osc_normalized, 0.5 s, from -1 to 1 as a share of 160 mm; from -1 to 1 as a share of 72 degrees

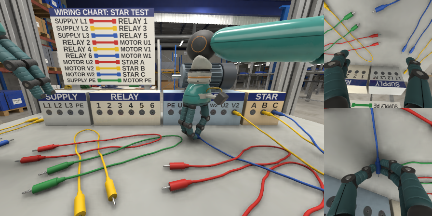R 521 -100 21, 2 -1 -100, -52 85 -2, 7, tips 0 -12 145, 12 13 146, -12 12 146. L 429 309 159, 20 0 -98, -1 100 -1, 126, tips 0 75 145, 12 -74 147, -12 -74 147. Base. Head 0 15. Camera 199 0 183, 97 0 -26, 0 -100 0

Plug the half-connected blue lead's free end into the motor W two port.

[0.086, -0.143, 0.389, 0.007, -0.009, -0.104, 1.00, 0.000, 0.000, 0.000, 0.000, 0.000, 0.000, 0.000, 0.000, 0.000, 0.000, 0.000, 0.000, 0.000, 0.000, 0.000, -1.00, 0.000, 0.000, 0.000, 0.000, 0.000, 0.000, 0.000, 0.000, 0.000, 0.000, 0.000, 0.000, 0.000, 0.000]
